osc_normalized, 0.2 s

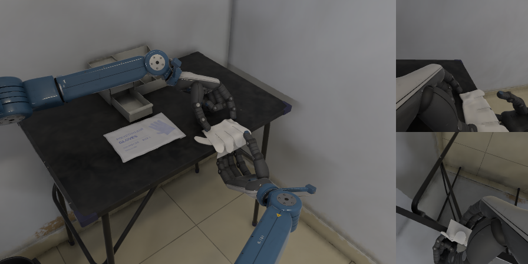R 869 120 -11, 33 83 44, 0 47 -88, 72, tips 21 20 177, 30 113 178, 6 113 178, -17 114 173, -39 116 155. L 872 227 19, -3 -70 -72, -100 2 2, 59, tips 21 -11 177, 21 -122 177, 9 -61 105, -14 -57 93, -30 -55 84. Camera 264 -392 683, 49 59 -64, 78 -63 2

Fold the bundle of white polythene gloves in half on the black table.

[-0.001, 0.000, -0.002, -0.051, -0.011, 0.007, 0.02, 0.000, 0.022, 0.000, 0.000, -0.028, 0.000, -0.003, -0.019, 0.000, 0.000, -0.024, 0.000, 0.004, -0.033, -0.001, 0.000, -0.001, 0.000, 0.000, 0.000, 0.000, 0.13, 0.000, 0.000, 0.000, 0.001, 0.005, 0.006, 0.000, 0.000, 0.000, 0.000, 0.000, 0.000, 0.000, 0.000, 0.000]
